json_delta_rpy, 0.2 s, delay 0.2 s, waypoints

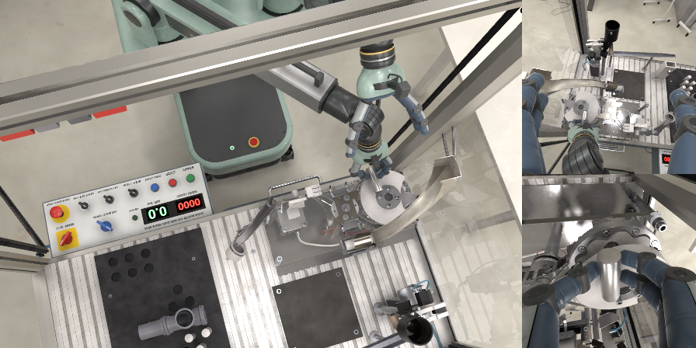R 611 263 1048, 34 17 -93, -6 99 16, 18, tips 0 -17 145, 12 18 147, -12 18 146. L 615 197 1422, 75 3 -66, 8 -100 5, 126, tips 0 75 145, 12 -74 147, -12 -74 147. Camera 823 -123 2298, -22 8 -97, 27 96 2

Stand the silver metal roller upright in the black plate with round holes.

{"right": {"position": {"x": 0.6, "y": -8.7, "z": 33.6}, "grip": 0.03, "thumb": {"thumb_x": 0.0, "thumb_y": 15.5, "thumb_z": -5.7}, "index": {"index_x": 0.0, "index_y": -12.5, "index_z": -4.1}, "middle": {"middle_x": 0.0, "middle_y": -12.5, "middle_z": -4.0}}, "left": {"position": {"x": -0.1, "y": -0.1, "z": 0.0}, "rotation": {"roll": 0.3, "pitch": 0.9, "yaw": 0.0}}}
